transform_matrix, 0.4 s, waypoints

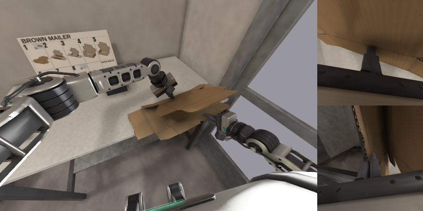R 361 -298 873, 87 25 -43, 41 13 90, 3. L 495 -165 905, 7 -51 -86, -8 86 -51, 0. Base. Head -12 48. Camera 115 -14 1278, 66 -14 -74, -21 -98 0
right matrix: -0.281 0.413 0.866 0.361 0.960 0.128 0.250 -0.298 -0.007 0.902 -0.433 0.873; gripper: 0.003
left matrix: -0.994 -0.083 0.070 0.495 -0.107 0.855 -0.507 -0.165 -0.018 -0.511 -0.859 0.905; gripper: 0.000
base: 0.000 0.000 0.000
head: -0.210 0.837

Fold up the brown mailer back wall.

right matrix: -0.297 0.336 0.894 0.363 0.955 0.109 0.276 -0.295 -0.004 0.936 -0.353 0.868; gripper: 0.000
left matrix: -0.993 -0.106 0.059 0.484 -0.122 0.872 -0.475 -0.183 -0.001 -0.478 -0.878 0.884
